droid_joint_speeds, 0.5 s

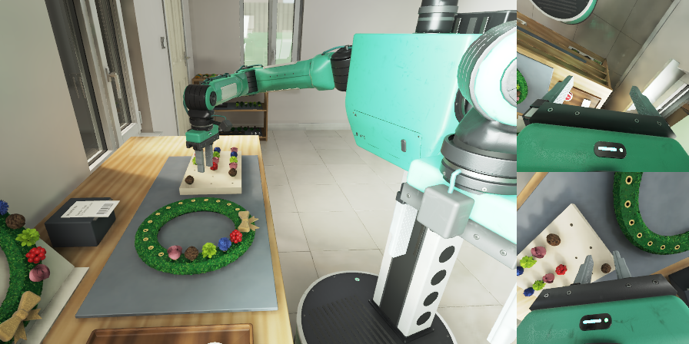R joints 71 57 -76 111 79 -91 96, 537 -288 113, 0 0 -100, 68 73 1, 39. L joints 85 82 -71 127 -82 101 -135, 417 401 253, 0 0 -100, 0 100 0, 110. Torso joints 608. Base. Camera 677 544 485, -32 -84 -43, -94 35 1

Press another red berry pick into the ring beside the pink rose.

[-0.13, 0.50, 0.07, 0.11, 0.06, 0.14, -0.24, 0.65, 0.00, 0.00, 0.00, 0.00, 0.00, 0.00, 0.00, 0.00, 0.000, 0.000, 0.000, 0.000]
